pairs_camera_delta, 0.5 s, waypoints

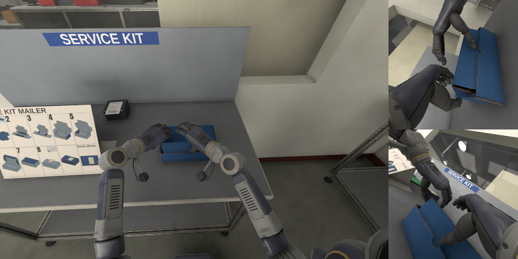R -40 43 653, -45 9 89, -55 -81 -20, 90, tips 16 -6 124, 21 98 125, 4 98 125, -12 99 121, -27 96 107. L -142 42 680, 3 3 100, -80 60 1, 46, tips 15 -16 124, 21 -78 126, 4 -77 125, -13 -78 121, -28 -80 109. Base. Camera 1474, 0 -71 -71

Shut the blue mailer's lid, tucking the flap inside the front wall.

R: position x=+37 y=-10 z=-24 rotation rx=+0.2 ry=-0.1 rz=+0.1 grip=-19 thumb thumb_x=+0 thumb_y=+17 thumb_z=+2 index index_x=+0 index_y=-8 index_z=+1 middle middle_x=+0 middle_y=-5 middle_z=+0 ring ring_x=+0 ring_y=-7 ring_z=+0 little little_x=+0 little_y=-2 little_z=+1 | L: position x=+0 y=+17 z=+10 rotation rx=-0.4 ry=-1.3 rz=+1.7 grip=-2 thumb thumb_x=+0 thumb_y=+0 thumb_z=+0 index index_x=+1 index_y=+4 index_z=-1 middle middle_x=+0 middle_y=+0 middle_z=+0 ring ring_x=+0 ring_y=+0 ring_z=+0 little little_x=+0 little_y=+0 little_z=+0
